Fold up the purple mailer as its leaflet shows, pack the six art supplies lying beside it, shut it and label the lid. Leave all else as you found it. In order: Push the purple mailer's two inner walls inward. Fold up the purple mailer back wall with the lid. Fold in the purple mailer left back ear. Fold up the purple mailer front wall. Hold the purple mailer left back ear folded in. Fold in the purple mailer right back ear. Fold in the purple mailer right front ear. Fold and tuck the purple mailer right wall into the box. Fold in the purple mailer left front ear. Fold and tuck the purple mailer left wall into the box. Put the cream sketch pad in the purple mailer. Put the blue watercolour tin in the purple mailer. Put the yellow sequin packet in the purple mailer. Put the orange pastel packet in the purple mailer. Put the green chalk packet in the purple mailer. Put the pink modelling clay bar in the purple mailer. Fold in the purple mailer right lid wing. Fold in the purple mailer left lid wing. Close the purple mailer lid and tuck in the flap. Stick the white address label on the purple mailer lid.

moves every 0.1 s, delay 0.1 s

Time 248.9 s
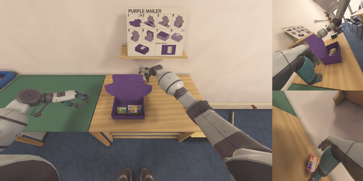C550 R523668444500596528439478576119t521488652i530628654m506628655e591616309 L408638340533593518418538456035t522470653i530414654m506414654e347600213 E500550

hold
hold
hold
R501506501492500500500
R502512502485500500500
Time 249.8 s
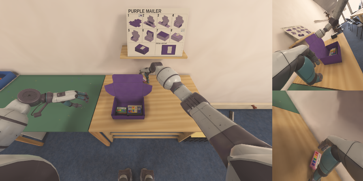C550 R523676444499600501439499579119t521488652i530628654m506628655e580607319 L408638340533593518418538456035t522470653i530414654m506414654e347600212 E500550

R500511499
hold
hold
Rm500499500
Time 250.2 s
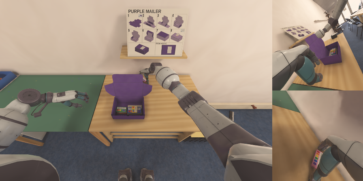C550 R523678444499600501439498580119t521488652i530628654m506629654e579608320 L408638340533593518418538456035t522470653i530414654m506414654e347600213 E500550

hold
R501503500498500499500t500504501i500498500m500498500
Rt500508501i500494500m500495500
Rt500511501i500491500m500491501
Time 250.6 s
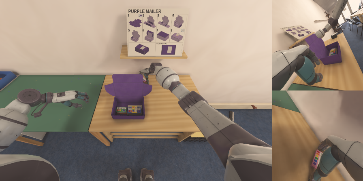C550 R523678444499600501439499580115t521491653i530625655m506629654e579608320 L408638340533593518418538456035t522470653i530414654m506414654e347600213 E500550

Rt500511500i500490500m500488501
Rt500511500i500490500m500486501
Rt500511500i500490500m500487501
Rt500512500i500489500m500487500
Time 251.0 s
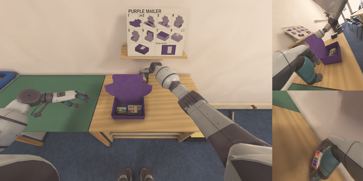C550 R523677444499600501439499580095t521501653i530613654m506620654e579607320 L408638340533593518418538456035t522470653i530414654m506414654e347600213 E500550

Rt500513500i500489500m500488500
Rt501506500i500495500m500488500
Rt501501500i500499500m500499500
Rt501506500i500495500
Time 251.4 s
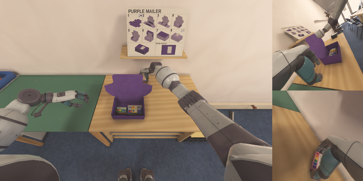C550 R523677444499600500439500580078t521508653i530605654m506608654e579607320 L408638340533593518418538456035t522470653i530414654m506414654e347600213 E500550

Rt501512500i500492500m500502500
Rt501515500i500489500m500500501
Rm500498501
Rt501515499i500487499m500496500
hold
R500502499t501515500
R501497499t501514500i499489500
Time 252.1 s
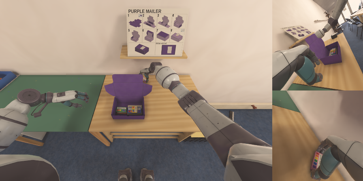C550 R523677444499600500439500580076t521510653i530604654m506608654e579607320 L408638340533593518418538456035t522470653i530414654m506414654e347600213 E500550

R502493497t502514500m500498500
R505490493
R509491487e523504490
R513494481t501513499e529507486
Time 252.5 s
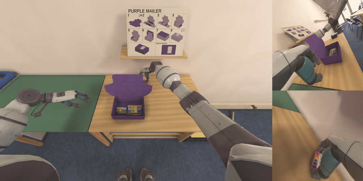C550 R524675442500600500440500580076t521510653i530605655m506607654e582608318 L408638340534593518418538456035t522470653i530414654m506414654e347600212 E500550

R520496477e533509481
R526497474e535509477
R531497473
R533497472
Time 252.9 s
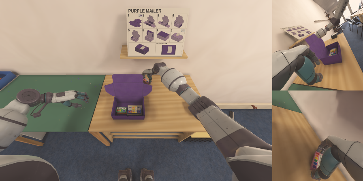C550 R531673434500600501440500580076t521510653i530605655m506607654e595611311 L408637340534592518419538456035t522470653i530414654m506414654e347600212 E500550

R533494469
R533491461499501501500
R532488453
R533487449499502500500
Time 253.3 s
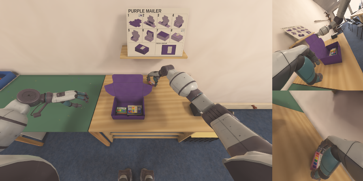C550 R546670419500600501440499580076t521510653i530605655m506607654e616613295 L408638340534592518419538456035t522470653i530414654m506414654e347600212 E500550

R531487447
R529487447499502500500
R522486447
R514485446499502501500
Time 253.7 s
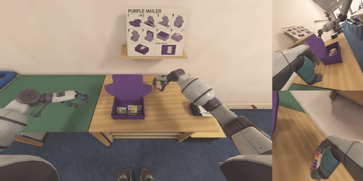C550 R556665400500600501442499581076t521510653i530605655m506607654e629612282 L408638340534592518419538456035t522470653i530414654m506414654e347600212 E500550

R506484444499503501500
R500484443499503500500e530486464
R496484443499503500500
R495484443499503500500
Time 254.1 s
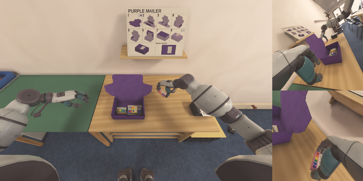C550 R560658378500600501445499584076t521510653i530605655m506607654e643608265 L408638340534592518419538456035t522470653i530414654m506414654e347600212 E500550

R492483443499503500500
R488483445499503500500
R476485452
R461488464
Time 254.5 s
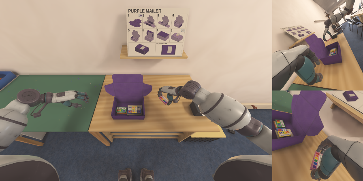C550 R557652356500600501449499586076t521510653i530605655m506607654e652602252 L408638340534592518419538456035t522470653i530414654m506414654e347600212 E500550

R448493478499501500500
R443498492
R441501500499500500500
R441502502
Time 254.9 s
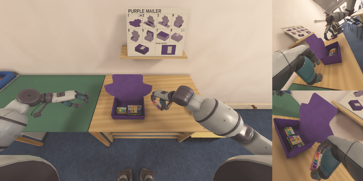C550 R539648345500600501450499587076t521510653i530605655m506607654e644612255 L408638340533593518418538456035t522470653i530414654m506414654e347600212 E500550

R440502501
R440502501
R439502501
R440502501
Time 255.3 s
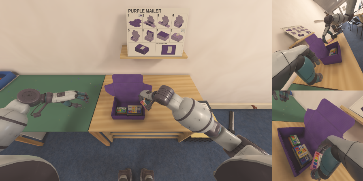C550 R515649346500600500450500587076t521510653i530605655m506607654e623627266 L408638340533593518418538456035t522470653i530414654m506414654e347600212 E500550

R452501500e459515520
R475500500
R494500499
hold
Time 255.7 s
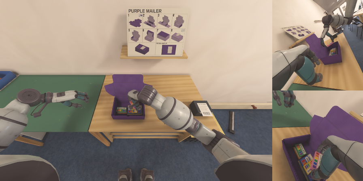C550 R497650346500600500450500586076t521510653i530605655m506607654e608633274 L408638340534593518418538456035t522470653i530414654m506414654e347600212 E500550

hold
hold
hold
hold
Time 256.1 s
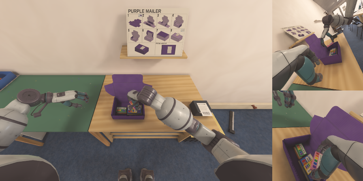C550 R496650346500600500450500586076t521510653i530605655m506607654e607633274 L408638340533593518418538456035t522470653i530414654m506414654e347600213 E500550

R501499500
hold
hold
hold
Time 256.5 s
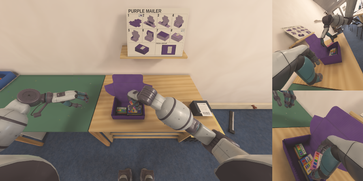C550 R497650346500600500450500586076t521510653i530605655m506607654e607633274 L408638340533593518418538456035t522470653i530414654m506414654e347600212 E500550

hold
R488500501
R476500502
R467500503
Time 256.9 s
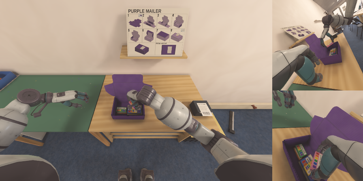C550 R494650346500600500450500586076t521510653i530605655m506607654e606634275 L408638340533593518418538456035t522470653i530414654m506414654e347600213 E500550

R465502503
R461511503
R459522503
R469537502500500500500
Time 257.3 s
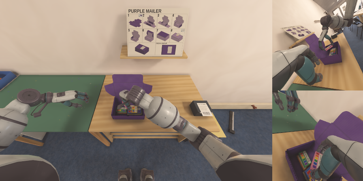C550 R480653348500600500450500586076t521510653i530605655m506607654e593637280 L408638340533593518418538456035t522470653i530414654m506414654e347600212 E500550

R483545502e490509490
R495541501e501506488
R500528500t501509500i500491499m500499500e504504490
R502514499t500503500i500497500
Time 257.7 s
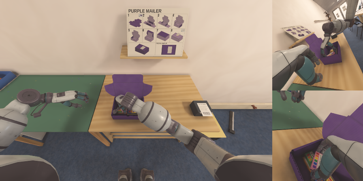C550 R473668348500600499450501586076t521510653i530605655m506607654e587641277 L408638340533593518418538456035t522470653i530414654m506414654e347600212 E500550

Rt500499500i500501500m500501500
R500501500
Ri500501500m500502500
Rt500499500i500501500
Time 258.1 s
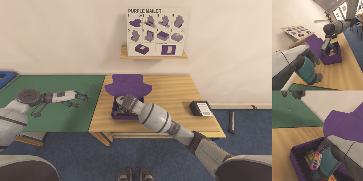C550 R473671348500600500450500586079t521508653i530606655m506608654e587641275 L408638340533593518418538456035t522470653i530414654m506414654e347600212 E500550

Rt500497500i500503500m500503500
Rt500492500i500507500m500506500
Rt501493500i500507500m500506500
Rt501496500m500503500
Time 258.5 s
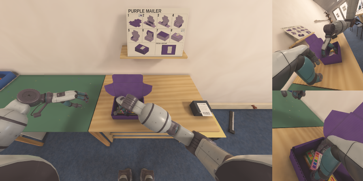C550 R473671348500600500450500587091t521502653i530613655m506614654e587641275 L408638340533593518418538456035t522470653i530414654m506414654e347600212 E500550

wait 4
R500498500
R500490500
R500479500
R501463500
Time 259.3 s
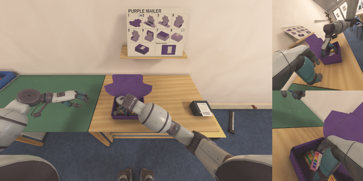C550 R473668348500600500450500587093t521501653i530614655m506615654e587641276 L408638340533593518418538456035t522470653i530414654m506414654e347600212 E500550

R507453498t500504500i500499500m500498500
R524456498501498500500t500507500i500495500m500494500
R542470498501496500500t500510500i500492500m500491500e541484500
R556484498501495501500t500511500i500490500m500490500e557481490
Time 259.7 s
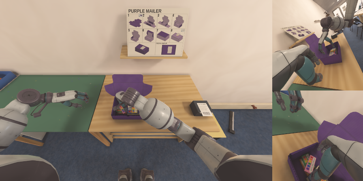C550 R477653347499600501449499586088t522504653i530613655m506613654e590639280 L408638340534592518419538456035t522470653i530414654m506414654e347600212 E500550

R560490498502495502500t500511500i500489500m500489500
R561495496502495502500t500511500i500489500m500489500
R559495496502494501500t500510500i500489500m500489500
R559495498501494501500t500509500i500489500m500489500
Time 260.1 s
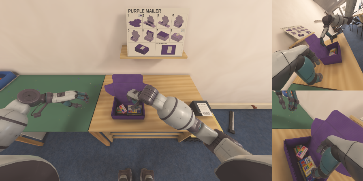C550 R499648347497600504443495582061t522517653i530600655m506599654e612631273 L408638340534593518419538456035t522470653i530414654m506414654e347600212 E500550

R559496499502494502500t500509500i500489500m500490500
R560495500502494503500t500507500i500495500m500495500
R559495500504493504500t500502500i500496500m500497500
R560494501505491506500t500502500
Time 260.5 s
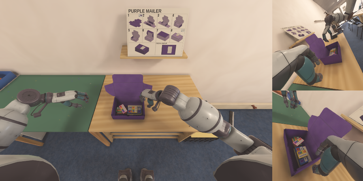C550 R522646346494600507437491577038t522528653i530587655m506587654e637617261 L408638340534592518419538456035t522470653i530414654m506414654e347600212 E500550

R560495501506490507500t500501500i500497499
R561494503506489508500t499500500i500499500
R559494504507489509500t500501500
R553494506506491508500t500505499i500497500m500498500
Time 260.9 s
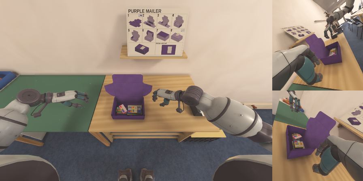C550 R545643347485598514428480566035t522529653i530584654m506586654e659593248 L408638340534592518419538456035t522470653i530414654m506414654e347600212 E500550

R546496506505493507500t500501500i500501500m500499500
R539498506504494505500e511473486
R526499504503496503500m500501500e505490488
R510500501501498502500
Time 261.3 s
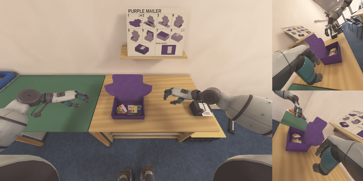C550 R566641349473594520423467555034t521531653i530585655m506585654e669572239 L408638340534593518419538456035t522470653i530414654m506414654e347600212 E500550

hold
hold
hold
B497502500
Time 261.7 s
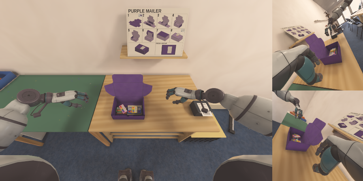C550 R567640349472594520423466554035t521531653i530586655m506586654e669572238 L408638339533593518418538456035t522470653i530414654m506414654e347600212 E500550

B486508500
B472516500
B459524501
B452528501
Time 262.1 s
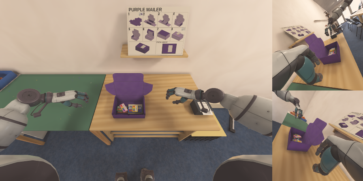C551 R566642348471594519423466554035t521530653i530586655m506586654e667572236 L407638339533593517418537456035t522470653i530414654m506414654e345600210 E500550

B451528501
B457525500
B469518500
B484510500
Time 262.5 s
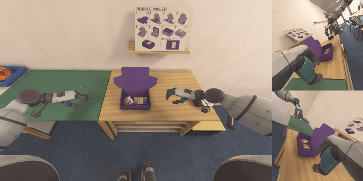C550 R567640350472594520423466554035t521530653i530586655m506586654e669572239 L408638340534592518419538456035t522470653i530414654m506414654e347600213 E500550

hold
hold
hold
hold
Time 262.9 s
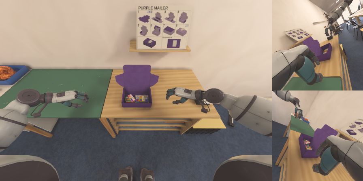C550 R567641349472594520423466554035t521530653i530586655m506586654e669572238 L408638339533593518419538456035t522470653i530414654m506414654e347600212 E500550

hold
hold
hold
hold
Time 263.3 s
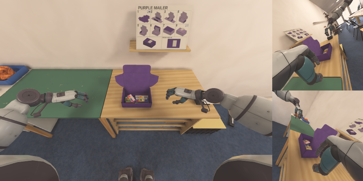C550 R567640349472594520423466554035t521530653i530586655m506586654e669572239 L408638340533593518418538456035t522470653i530414654m506414654e347600213 E500550

hold
hold
R498497506505494499500 L506498509505506500500
R497495512509488499500 L513496518510511501500
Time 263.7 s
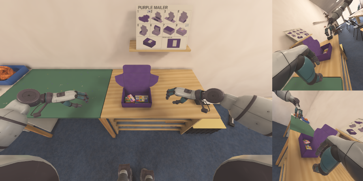C550 R567641349472594520423466554035t521530653i530586655m506586654e669572238 L408638339533593518418538456035t522470653i530414654m506414654e347600212 E500550

R497495518511485499500 L518494525513514501500
R497495519512485499500 L519494526513515502500
R497494519512485499500 L519494525513515501500
R497492518512485499500 L519494523513515501500
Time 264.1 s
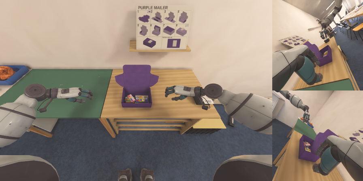C550 R565639355469591527414461534035t521530653i530586655m506586654e665581240 L414636348536590526412542477035t522470653i530414654m506414654e350606223 E500550

R496492517512485499500 L518494521513514501500
R496493516512485499500 L518494522513514501500
R497493518512485499500 L518494523513514501500
R498493518512485499500 L518494524513515501500
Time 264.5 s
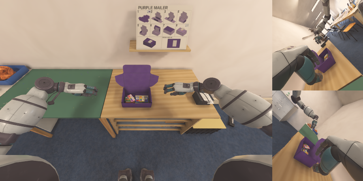C550 R564635363464586536409458508035t521530653i530586655m506586654e659592246 L422633358541585534409542503035t522470653i530414654m506414654e355612237 E500550

R497494518511485498500 L518494524513515502500
R496495518511485498500 L519494524512514502500
R496494519512485498500e485511526 L519494524512514501500
R496494518512485499500 L518495525513514501500
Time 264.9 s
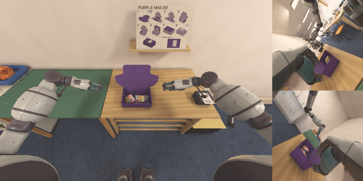C550 R562632370457580541410461482035t521530653i530586655m506586654e653600254 L429630367547579540412537529035t522470653i530414654m506414654e362616251 E500550

R497493518512485499500 L517494525513515501500
R497494518511485498500 L518494524513515502500
R497494519511485498500 L518493524513514502500
R497493519512486498500 L518494525513514501500
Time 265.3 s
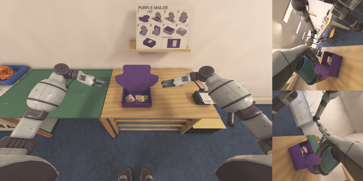C550 R561630377449574544416467457035t521530653i530586655m506586654e646604264 L437628377555572543420529553035t522470653i530414654m506414654e369617266 E500550

R496494518512486498500 L517495524512514501500
R496494518511485498500 L517494524513514502500
R497494518511485498500 L518494523513514502500
R497493518512485499500 L518496522512513502500
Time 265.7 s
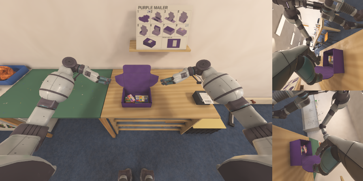C550 R559627385441567544426478436035t521530653i530586655m506586654e640605276 L444625387562565544433516572035t522470653i530414654m506414654e377616280 E500550

R497493518512485499500 L512498515507508501500
R497493517511486498500 L505498506503503501500
R497495511507491498500
hold
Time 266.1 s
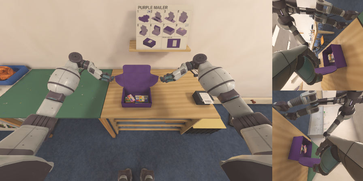C550 R557624391433561542442491419035t521530653i530586655m506586654e632604287 L449624393567561542442507581035t522470653i530414654m506414654e382614289 E500550

L499500499500500500500
hold
hold
hold
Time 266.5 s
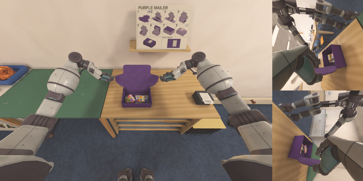C550 R557623393432561541444493417035t521530653i530586655m506586654e632604289 L449624393567561542442507581035t522470653i530414654m506414654e382614289 E500550

hold
L499500500
L499500501
hold
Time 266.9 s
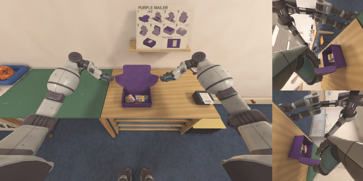C550 R557623393432561541444493417035t521530653i530586655m506586654e632604289 L449624393567561542442507581035t522470653i530414654m506414654e382614289 E500550

hold
hold
R493508505500501500500e497500504 L508506504
R485515510500502500500 L516513508500499500500
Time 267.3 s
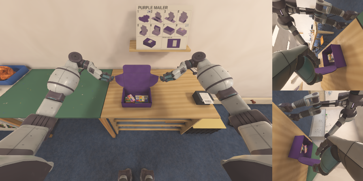C550 R556624394432561542444493418035t521530653i530586655m506586654e631604289 L449624394567561543442507581035t522470653i530414654m506414654e383614290 E500550

R480520513 L521518511
R480519514500502499500 L521517512500499500500
R481517513500502499500 L520516511500499500500e512503507
R482517511500502500500 L519516509500499500500
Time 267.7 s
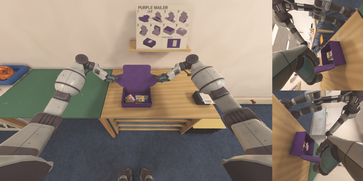C550 R549631398433561543442493419035t521530653i530586655m506586654e627606292 L457630398567561543442507581035t522470653i530414654m506414654e388616292 E500550

R489512506500502500500 L512511506
hold
R500499500 L500500500
Rt500502500i500498500m500499500 Lt500499500i500501500m500501500
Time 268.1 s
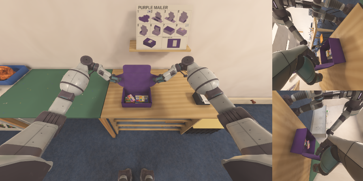C550 R546635400434561544440493420035t521530653i530586655m506586654e623608294 L461634400566561543441507580035t522470653i530414654m506414654e391617294 E500550

Rt500505500i500495500m500495500 Lt500496500i500504500m500505500
Ri500495500
Rt500504500i500495500m500495500 Lt500496500i500504500m500505500
Rt500503500i500495500m500495500 Lt500497500i500504500m500505500
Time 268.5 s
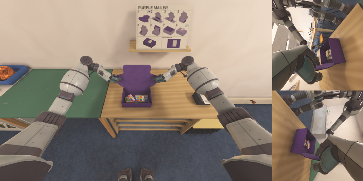C550 R545635400434561544440493420026t521535653i530581655m506582654e623608294 L461634400566561543441507580027t522466653i530418654m506419654e391617294 E500550

Rt500503500i500495500m500495500 Lt500497500i500504500m500505500
Rt500504500i500494500m500501500 Lt499497500i500504500m500505500
Rt500504500i500494500 Lt499497500i500504500m500505500
Rt500504500i500494500 Lt500497500i500504500m500505500
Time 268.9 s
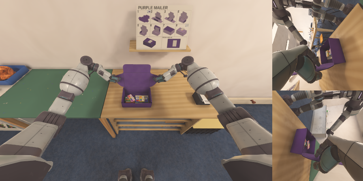C550 R545635400434561544440493420018t522539653i530575655m506579654e623608294 L461634400566561543441507580019t521463653i530422654m506425654e391617294 E500550

Rt500504500i500494500 Lt500499500i500504500m500499500
Rt500504500i500494500 Lt500501500i500504500m500499499
Rt500504500i500494500 Li500504500
Rt500501500i500498499m500499500 Li500505500
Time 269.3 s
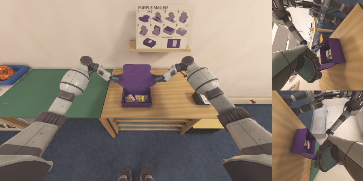C550 R546635400434561544440493420012t522542653i530569655m506581655e623608294 L461634400566561543441507580016t521462653i530427654m506425654e391617294 E500550

Rt500505498i500496498m500498499 Li500505500
Rt501510497i499493497m500496499 Li500505500
Rt501511497i499492497 Li500505500
Ri499491497m500497499 Lt501495499i500502499m500501500
